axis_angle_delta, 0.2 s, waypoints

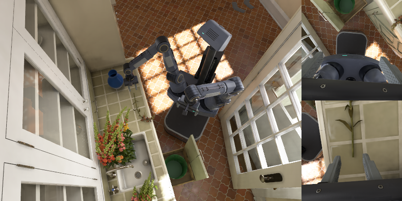R 307 -462 1055, 18 17 -97, 70 -72 0, 42. L 377 24 1322, 0 0 -100, 0 -100 0, 110. Camera 869 100 2443, -35 -25 -90, -50 87 -4

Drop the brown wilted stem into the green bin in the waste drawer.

right position: 0.5 0.4 -3.5; rotation: 0.03 0.03 -1.00 2.0; gripper: 2.6
left position: 0.0 0.0 0.0; rotation: -0.68 -0.73 0.03 0.1
